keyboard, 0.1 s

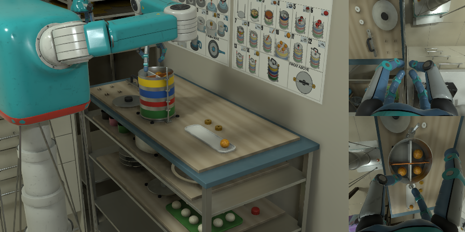R -86 502 1702, 11 98 18, 97 -6 -24, 34, tips 0 -23 123, 89 0 114, 0 24 123, -90 0 114. L -367 448 1936, 0 100 1, -25 1 -97, 17, tips 0 15 123, 16 0 123, 0 -15 123, -15 0 123. Base. Camera 750, -1 39 92, 100 2 0

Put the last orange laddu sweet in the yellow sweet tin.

R> d9 r2 s9 k1 e3 x1 ring -1 0 -1 L> x1
